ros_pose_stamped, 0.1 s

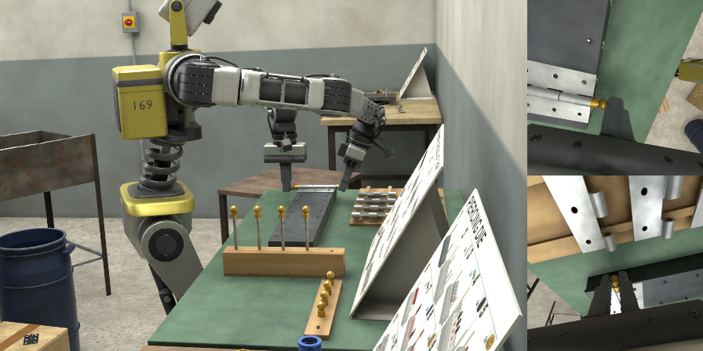R 455 0 44, -34 16 -93, -44 -90 0, 13. L 316 67 41, 0 0 -100, -90 44 0, 0. Base. Camera -223 -1802 511, 24 95 -22, 97 -26 -5
right_pose: {position: {x: 0.4552, y: 0.0004, z: 0.0442}, orientation: {x: -0.956, y: 0.223, z: 0.185, w: 0.042}}
right_gripper: {position: 0.0130}
left_pose: {position: {x: 0.3161, y: 0.0673, z: 0.0406}, orientation: {x: 0.529, y: -0.849, z: 0.001, w: 0.002}}
left_gripper: {position: 0.0000}
base: {forward: 0.0000, left: 0.0000, turn_left: 0.000}

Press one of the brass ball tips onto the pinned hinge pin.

right_pose: {position: {x: 0.4525, y: 0.0008, z: 0.0442}, orientation: {x: -0.956, y: 0.223, z: 0.186, w: 0.042}}
right_gripper: {position: 0.0000}
left_pose: {position: {x: 0.3162, y: 0.0673, z: 0.0405}, orientation: {x: 0.529, y: -0.849, z: 0.001, w: 0.002}}
